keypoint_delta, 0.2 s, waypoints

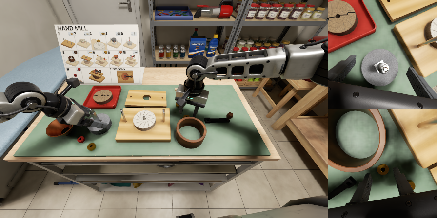R 102 422 346, 0 100 0, -93 0 37, 46. L -269 399 303, 31 88 37, 77 0 -64, 110. Base. Head -8 49. Camera 473, 0 76 65, 100 0 0

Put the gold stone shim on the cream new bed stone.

R499502500501499501501499501 E500500
